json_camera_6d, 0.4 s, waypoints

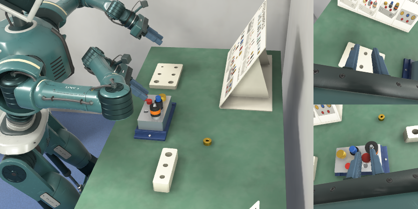R -43 -35 1429, 77 55 31, -9 58 -81, 20. L 10 -262 1699, 81 50 30, -7 58 -81, 28. Base. Camera 1799, -8 -81 -58
{"right": {"position": [-0.043, -0.035, 1.429], "rotation": [0.627, -0.598, -0.500, -0.088, 0.583, -0.808], "gripper": 0.020}, "left": {"position": [0.010, -0.262, 1.699], "rotation": [0.582, -0.635, -0.508, -0.068, 0.585, -0.808], "gripper": 0.028}, "base": [0.000, 0.000, 0.000]}

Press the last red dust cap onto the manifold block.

{"right": {"position": [-0.042, 0.000, 1.474], "rotation": [0.632, -0.592, -0.500, -0.088, 0.586, -0.805], "gripper": 0.009}, "left": {"position": [0.010, -0.262, 1.699], "rotation": [0.581, -0.636, -0.509, -0.069, 0.584, -0.809], "gripper": 0.028}, "base": [0.000, 0.000, 0.000]}
